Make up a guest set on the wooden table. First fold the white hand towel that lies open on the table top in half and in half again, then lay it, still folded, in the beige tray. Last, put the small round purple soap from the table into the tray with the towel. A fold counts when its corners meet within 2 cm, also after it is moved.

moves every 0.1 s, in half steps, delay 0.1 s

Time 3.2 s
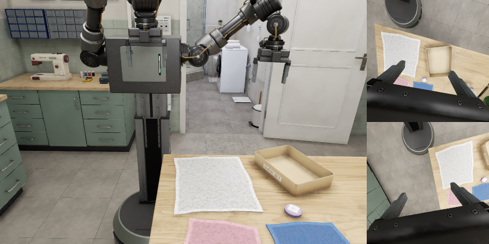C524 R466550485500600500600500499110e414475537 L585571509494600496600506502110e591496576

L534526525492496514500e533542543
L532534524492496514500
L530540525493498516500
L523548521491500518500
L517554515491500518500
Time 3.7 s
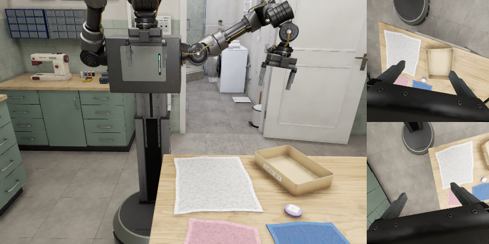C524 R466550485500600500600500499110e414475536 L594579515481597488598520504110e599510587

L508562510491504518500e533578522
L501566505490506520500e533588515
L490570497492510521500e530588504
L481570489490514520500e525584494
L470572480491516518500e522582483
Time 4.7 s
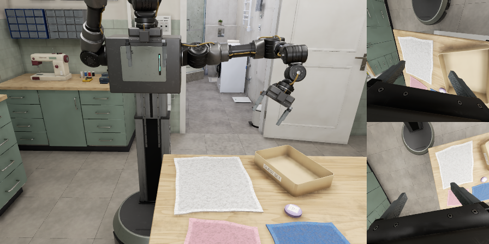C524 R466550485500600500600500499110e414475537 L585611509448584483585548477110e610547582

L441532451491532504500e496538428
L441524446488534500500e493532426
Re499500497 L443518447486536496500e488514423
L446510447485540494500e488498418
L448504446483544490500e479484418
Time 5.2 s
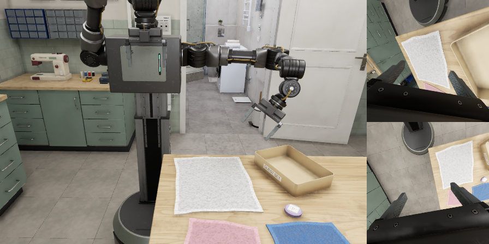C524 R466551485500600500600500499110e414476536 L570620495442581492572546447110e608556560

L451498445480548486500e476478416
L458494449480546483500e472470425
L465488453481546482500e470460429
L474484457482544480500e467454434
L482482459482544480500e470448445
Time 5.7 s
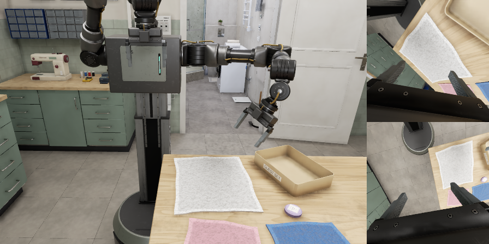C524 R466551485500600500600500499110e414476536 L559619481453588500547526416110e602547540

L489478463482542480500e469446454
L494476466484536479500e471450462
L499474471486532480500e473452470
L503476476488528481500e475456476
L505478480490522485500e478462482
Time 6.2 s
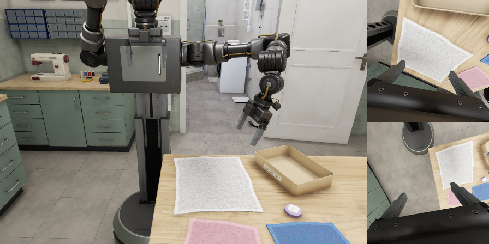C524 R466550485500600500600500499110e414476536 L557613473469595501519507402110e594534530

L507480484492518486500e482468487
L507484488494514490500e484474488
L505488491495510492500e490480494
hold
L500498500
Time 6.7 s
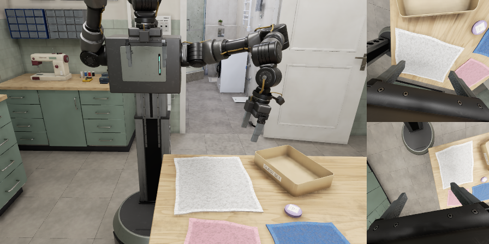C524 R466550485500600500600500499110e414476536 L559609469478598499506500400110e591529528

L500498500500500500500
hold
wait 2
R507522497504510498460 L497508501500500500460
R514546492507522492460 L499516502500500500460
R525576485512534488460 L500528500500500500460
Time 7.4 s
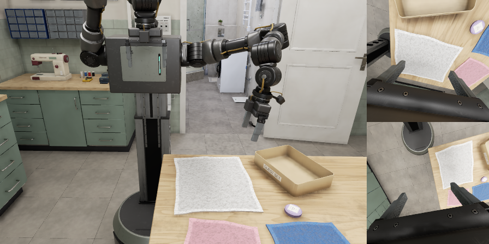C524 R466553484501600502600499494106e413478532 L559610469479598499506500400104e591529528

R531594479514542485460 L501534498501500498460
R535608477516550484460 L499538497501500498460
R538612476517554482465 L498540499500500500466
R539614477517554482500 L500540500
R540614475516554481500 L499540502
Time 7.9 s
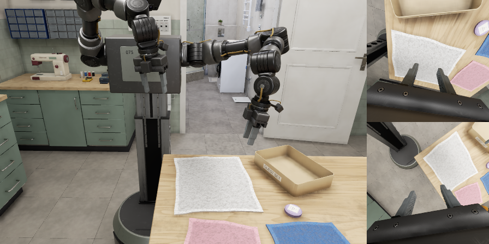C524 R475579479517598512588490454047e409496510 L559619469479598499506500400034e592534526

R539612474516552481500 L499540502e503528495
R539612474516552481500 L500540500e503530495
R539612474516554481500 L500540500
R540612472516554481500 L500540500
R539610470516554481500 L499540502
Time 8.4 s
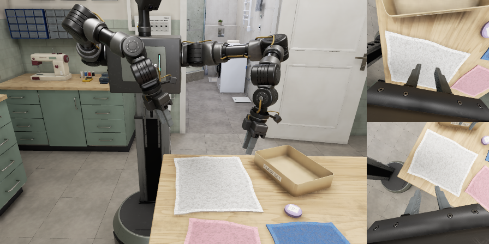C524 R484605474535593514560489421035e406518496 L559628469479598499506500400034e592539525

R538610471516552481500 L500540500
R535608472516550481500 L500538500
R532596473514546485500 L500534500
R525574478510538487500 L499526502
R518550485506526490500 L499518502
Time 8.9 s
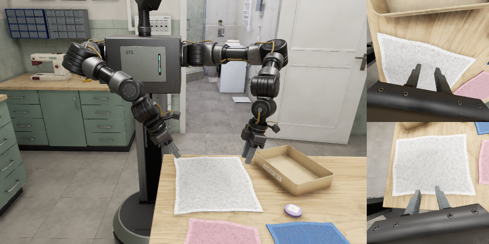C524 R495635466554584506514498401035e405552488 L559639469479598499506500400034e591545523

R510526492503514495500 L499508502
hold
hold
hold
hold
R500518500 L500518500
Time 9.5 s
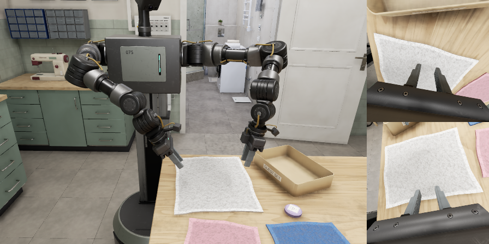C524 R497640465557582503505500400035e405556488 L559641469479598499506500400034e591546523

R503538499 L503538499
R504556500 L503556499
R505558499 L504560498
R504550500 L503550499
R503538499498498499500 L502536501
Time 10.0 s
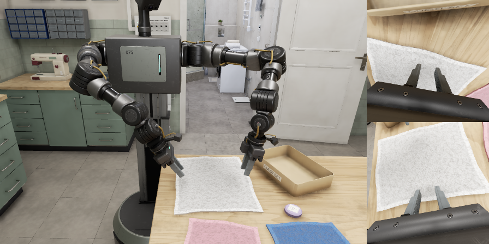C524 R498651464557582503505500400035e408563489 L559652469479598499506500400034e590551521

R502530501 L499528502e499526497
R499528502 L499528502e498522496
R500526500 L500528500e495516492
R498524499 L501526498e494512494
R500516500 L500516500e499512495
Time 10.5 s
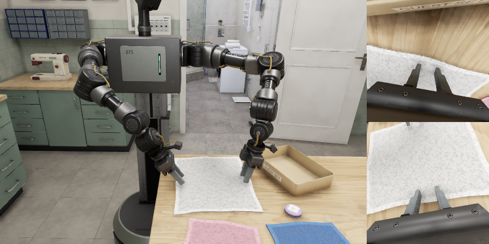C524 R498658464557582504506500400035e410569491 L559660469479598499506500400034e589557519

R498506499
hold
hold
R500502500502500501490 L500504500501500498490
R500502500500500500490 L500504500501500498490
R500502500500500500490 L500504500500500500490
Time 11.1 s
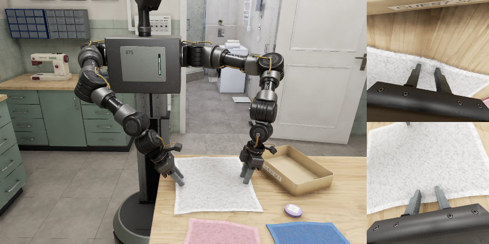C524 R498660465558582504506500400030e410571491 L559661469480598499506500400033e588558519

R498502499499500502490 L501504503502500501490
R498502499499500502490 L501504503502500501490
R501502498500500500491 L502504501500500500490
R501502498500502500492 L502504501500500500492
R500502500502502501492 L502504501500500500495
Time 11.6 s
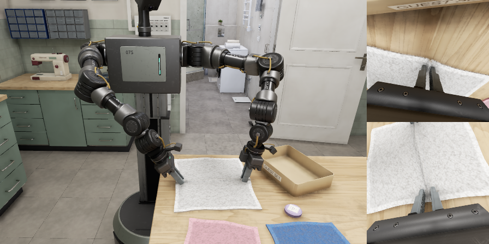C524 R498660464558582503506500400012e410571491 L559661469480598499505500400005e589558519

R500502500
hold
hold
hold
L500504500500498500490
hold
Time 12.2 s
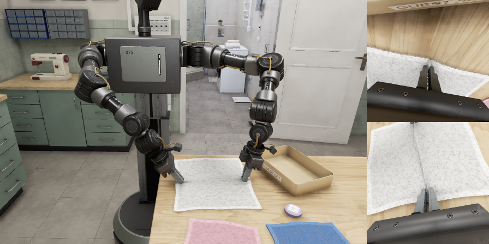C524 R498660464557582503506500400006e410571491 L559661469479598499505500400003e589558519

hold
hold
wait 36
R500482493 L501484494
R500460484 L502462485
R502434473498500499495 L500434472
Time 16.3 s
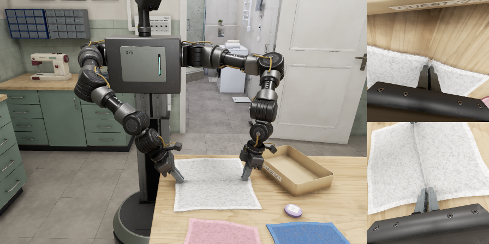C524 R498656463557582503506500400006e410568491 L560657467479598498506500400003e589556519

R501418470 L501416468
R500404469500500500500 L499404467
R500402472 L499402471
R501400475 L499398474
R502398478 L502398478e485440494
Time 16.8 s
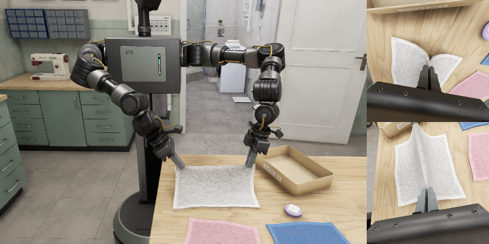C524 R498633456557582503506500400003e410553489 L560634459479598498506499400003e587545518

R500404484 L500404481
R500408484 L499410483
R498426487 L498428487
R501446491 L502448489
R502474497 L501474494
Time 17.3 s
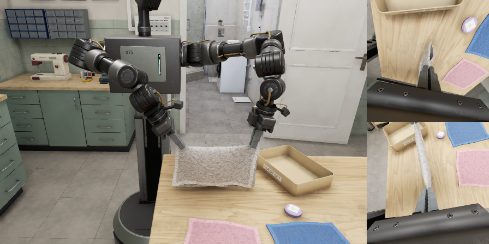C524 R498613452557582503506500400003e409541490 L560615456479598498506500400003e584535517

R501492498 L499490497
hold
hold
hold
hold
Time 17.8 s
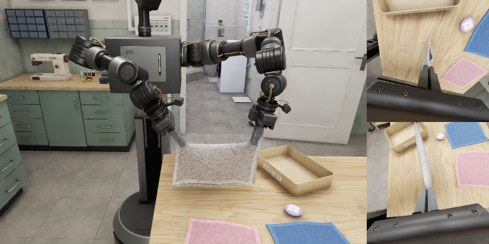C524 R499611452557582503506500400003e410539491 L560612455479598499506500400003e583533516

hold
hold
hold
hold
hold
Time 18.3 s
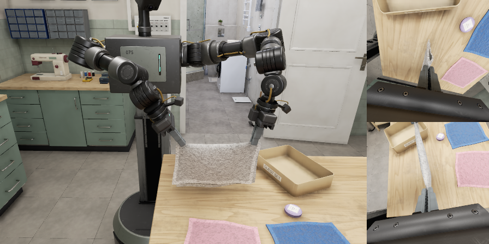C524 R499611452557582503506500400003e410539491 L560612455479598499506500400003e583533516

R500502504 L500502504
R499514518 L499514518
R497528536 L499530537
R498548557 L498548557
R497562571e475520492 L497562571
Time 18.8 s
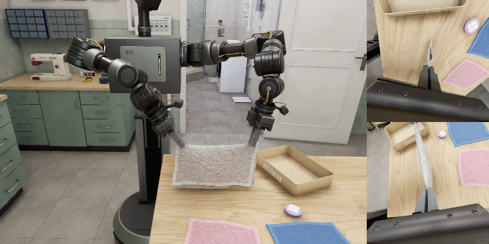C524 R498617458557582503506500400003e406541489 L560618462480598499506500400003e588537521

R496572577e479532492 L497572575
R494578576 L497576575
R496578572 L496576572
R495572567 L497572568
R495564562 L497566563e522526534
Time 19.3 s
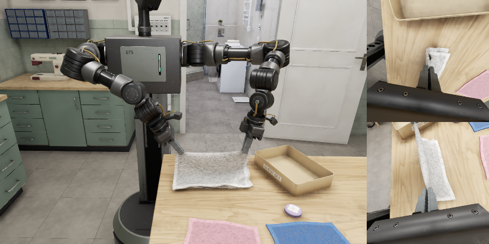C524 R497636477557582503506500400003e402552488 L559637480480598498506500400003e598547533

R497556556 L498554557
R496550554 L498548555
R496548554 L499548553
R497546552 L499546553
R498544550 L498542550
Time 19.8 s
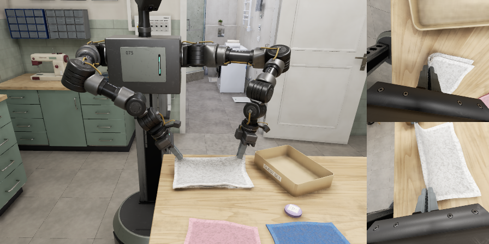C524 R496649491558582503506500400003e402562488 L558651495479598499506500400003e602553540

R497536545 L497536545
R497528540 L498528538
R497522536 L497522536
R498518531 L499518532
R498512522 L501512522
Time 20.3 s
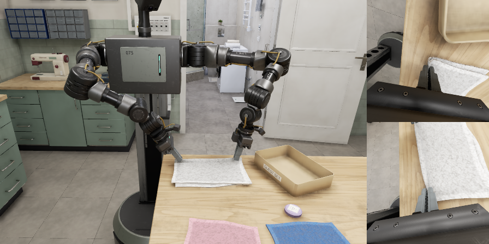C524 R496656500557582503506500400003e402567489 L557657504479598498506500400003e604556545

L499504509
hold
hold
hold
R500482484504500500500e497484498 L501482487496500500500
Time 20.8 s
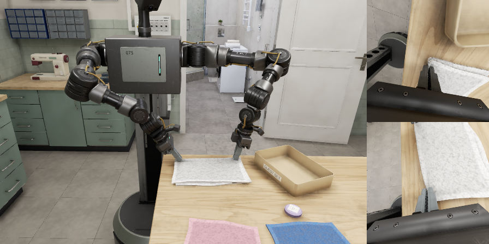C524 R496657502557582503506500400003e402569489 L557658506479598498506500400003e605557547

R501464468508500498500e491470495 L501464470487500499500e505496515
R502444450515500495500e481460493 L503444453479500499500
R501432440517500494500 L502432443473500498500
R503420429520500493500 L500420433469500498500
R503422429520500493500 L500424433469500498500
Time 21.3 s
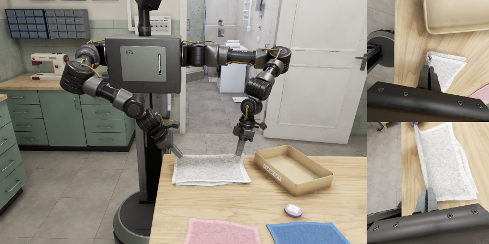C524 R496643489560579513506512401003e399559487 L558644494481596481506481402003e606554552

R502430434523502493500 L502432438466500498500
R503438441526504492500 L503440444463500499500
R502446445526504492500 L503444448461500500500
R503444444526504492500 L502444445459500499500
R503444444526502492500 L501444447460500497500
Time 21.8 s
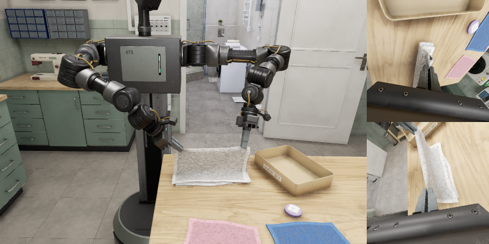C524 R497627474565570528505533406003e399556487 L559628479482586451505452413003e608554559

R503444441526504492500 L501446447460500497500
R502448443526504492500 L501446447462500498500
R501452447525504494500 L501448452463500499500
R503460460519502495500 L502458462470500499500
R503470472514502497500 L502470473479500499500
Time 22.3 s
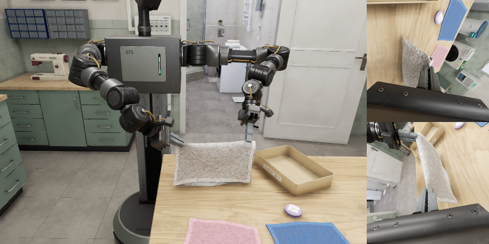C524 R498614460570559540505552415003e410556490 L559615466484567428504427432003e609555565

R502484485 L501484487488500500500
hold
R498500499501500498500 L497498501
hold
hold
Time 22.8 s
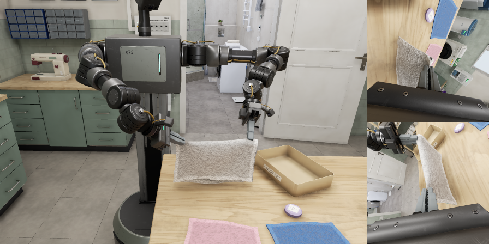C524 R498612458571557541505554416003e413557490 L560613465484563424504424435003e609555565

hold
hold
hold
hold
hold
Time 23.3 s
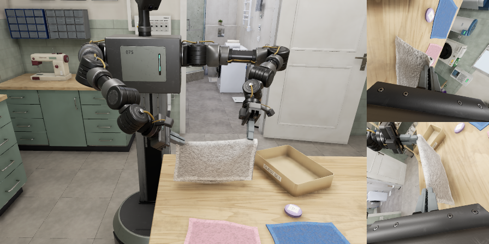C524 R498612458571557541505554416003e413557490 L559613465484564424504424435003e609555565

hold
hold
hold
hold
hold
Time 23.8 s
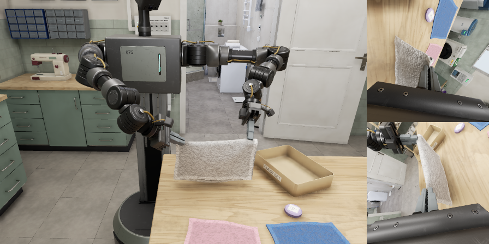C524 R498612458571557541505554416003e413557490 L559613465484564424504424435003e609555565

hold
hold
R498512520 L499512521
R498526543 L499526541
R495544567 L496544565
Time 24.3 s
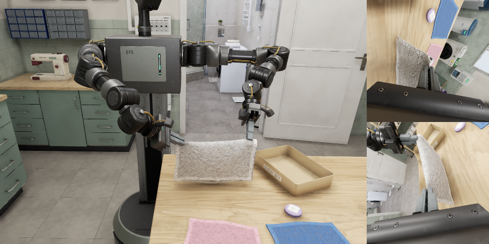C524 R498614460571557541505554416003e412557490 L560615467484564425504424435003e610555566

R495554579 L495556579
R495566583 L497568584497502501500
R495574579 L497574580
R495582579 L498580578
R497578575500500500500 L498576571503500499500
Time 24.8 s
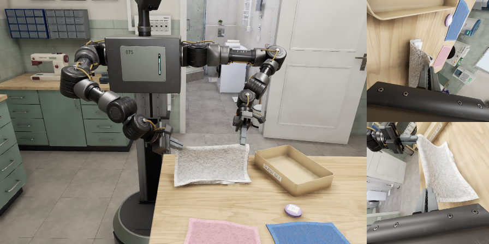C524 R497632482571557541505554416003e395569488 L558634488483563424503423436003e610558580

R496566565492498502500 L498566562513500501500
R496556554483496506500 L496556549525500501500
R497548545477496507500 L498548543534500502500
R497546545474496508500 L498544538538500502500
R496540542474496508500 L499542537541500501500
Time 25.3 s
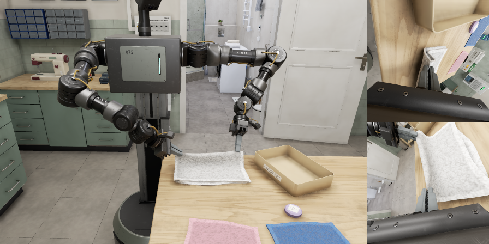C524 R496647496568566534505541409003e393575489 L557648502482578440504439421003e610558579

R496534537474496508500 L498536534541500501500
R497530536474496508500 L498532531541500501500
R498526531473498507500 L500526528541500501500
R498522527473498507500 L500520523539500500500
R499516525473498510500 L499516521539498500500
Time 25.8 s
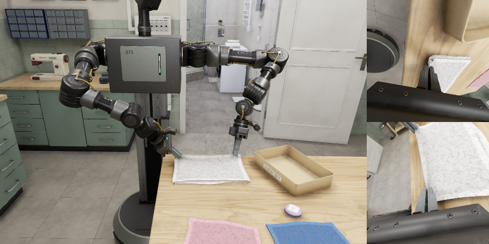C524 R495655504563576519506520402003e395575489 L557656509481593469505470405003e610559568

R499512525473498510500 L499512518539500500500
R499510521476500509500 L500510516537500501500
R500508516480500507500 L499506513532500501500
R498504511485500505500 L498504511523500500500
R499502506492498502500
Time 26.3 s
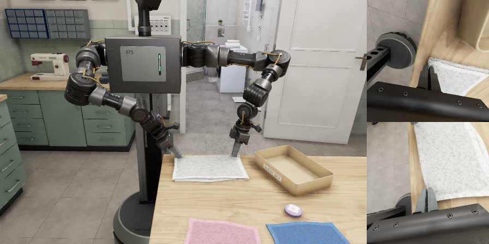C524 R495657509557582504506501400003e401573489 L557658513480598497506498400003e607560554

L499502502504500500500
hold
hold
hold
R498500499500500500532 L500500500500500500532
hold
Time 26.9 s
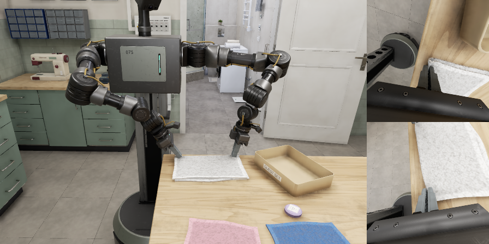C524 R495657509557582504506500400005e402573489 L557658513479598499506500400003e607560553

hold
hold
hold
hold
R499496513 L500496512
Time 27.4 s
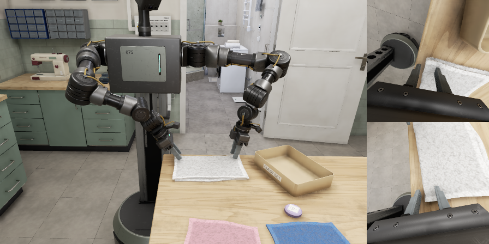C524 R495657509557582504506500400035e401573489 L557659513479598499506500400035e607560553

R499490532 L498490531
R499472544 L498474543
R499448544e510462494 L498452543
R487424530499500502500e505432491 L497436524500506500500
R471404510500500504500e490408489 L496430500499516497500
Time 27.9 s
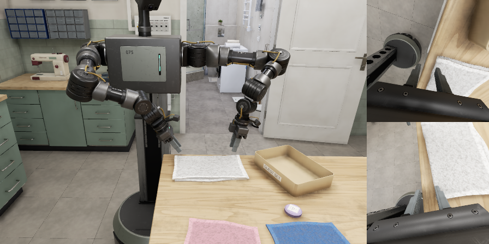C524 R494648518557582503506500400035e403565489 L557650521479598499505500400035e609558562

R445404491499500509500e467396489 L496442479498532496500e498490492
R420418474502500513500e446398493 L496464472497550493500e492494463
R399436463500500519500 L496484467495562492500
R387456459500500523500 L497494461495564492500
R379472456500500528500 L498498460495566492500
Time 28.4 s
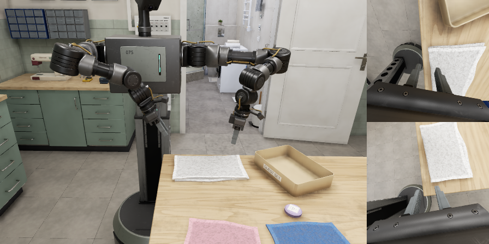C524 R477629512548588502506499400035e393545487 L556641515484599502468497405035e608556556

R378482455500500528500 L498498457495566492500
R374488453499500530500e437442516 L499498455492566493500
R374490453499500530500e442446519 L498498452492566493500e478488447
R376488454499500530500e446450521 L498498452492566493500e476474446
R375488456500500531500e450458521 L498498452493566491500e474470445
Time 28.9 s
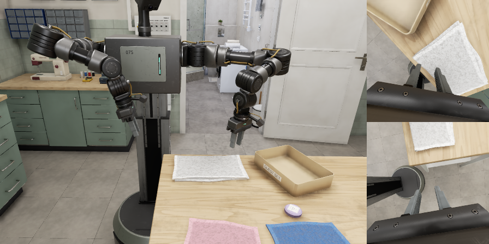C524 R443625499523597501506499400035e373527491 L556641502493600504417496444035e602553539

R378490455500500531500e455464520 L499498455493564491500e477478453
R386490458500500528500e460468520 L498498460494560494500e480488463
R402490465498500522500e468474518 L500498465494550494500
R427492475499500518500e478480513 L499500474496538495500
R455494485500500512500 L500500484497524498500
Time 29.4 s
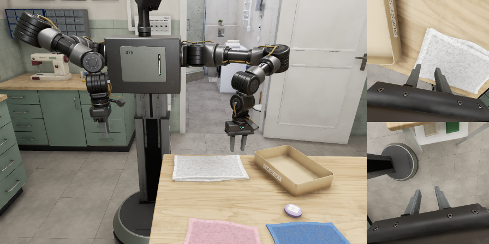C524 R417622490503600500506500400035e363520496 L556641493500600501401500489035e597550530

R480498490 L500500493
R495500497
L500500500500500500500
hold
L499502502500500500510
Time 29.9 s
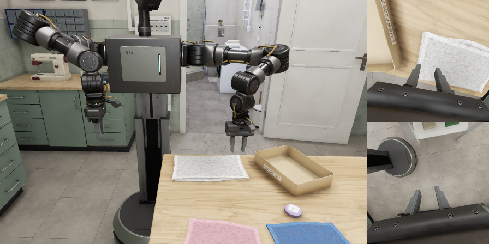C524 R414622488500600500506500400035e362519496 L556641492500600500400500494035e596550530

L501520503
L503540502
L504556500
L504560500
L504552500
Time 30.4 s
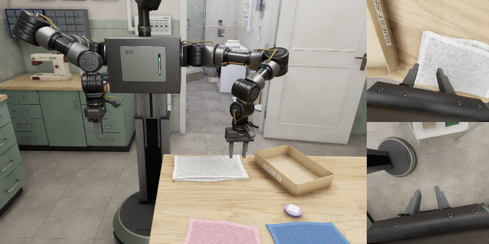C524 R414622488500600500506500400035e362519496 L556649492500600501400500494045e596553529

L502538501
L500530500
L502528501
L502528501
L500526500
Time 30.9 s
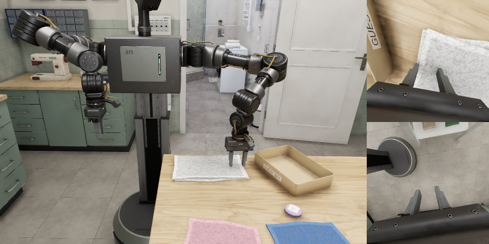C524 R414622488500600500506500400035e362519496 L557659492500600500400500494045e595559527

L498516499
hold
L500510500
hold
hold
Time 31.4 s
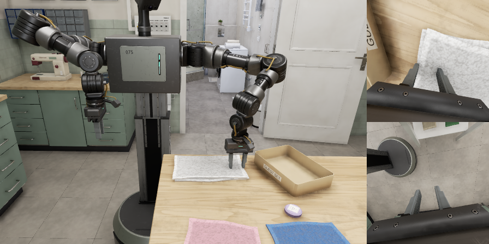C524 R414622489500600500506500400035e363519496 L557661492500600500400500494045e595560527

L500510500501500498490
L500510500501500498490
L500510500500500500490
L503510502500500500490
L503510502500500500490
L503510502501500498490
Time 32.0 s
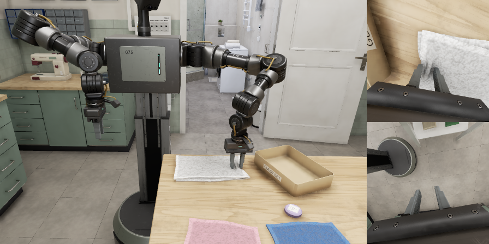C524 R414622489500600500506500400035e362519496 L556661492500600500400500494025e595560527

L503510502501500498490
L503510502501500498492
L503510502501500498492
L503510502503500499495
L503510502502500501495
